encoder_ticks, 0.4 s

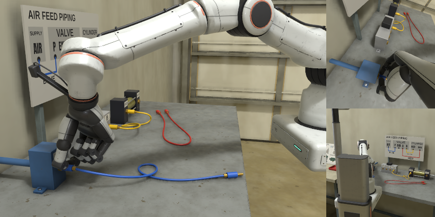R joints -22 61 49 -48 87 121, 811 210 894, 38 23 -90, -30 -89 -35, 1, tips 20 53 153, 27 84 156, 9 64 89, -15 62 79, -32 60 72. Torso joints 542. Camera 587 891 1232, -2 -97 -26, -100 2 1
1793,2740,2603,1498,3035,3425,1,20,53,153,27,84,156,9,64,89,-15,62,79,-32,60,72,542

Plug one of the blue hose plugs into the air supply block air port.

1778,2590,2763,1515,3018,3398,10,24,47,154,26,87,156,9,63,97,-15,59,85,-31,57,78,542
